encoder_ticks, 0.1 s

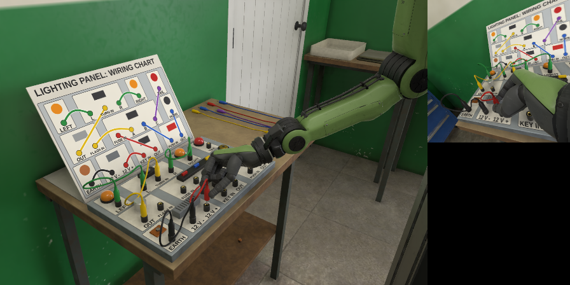R joints -14 3 83 -7 67, 458 -158 891, 58 53 -61, 69 -73 2, 0, tips 15 37 124, 16 59 126, 7 45 63, -10 43 55. Torso joints 922. Camera 559 436 1332, -16 -87 -47, -98 18 1
1884,2084,2989,1971,2813,0,15,37,124,16,59,126,7,45,63,-10,43,55,922

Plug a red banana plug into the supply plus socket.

1888,2084,2977,1978,2812,0,17,51,119,18,46,121,7,45,63,-10,42,56,922
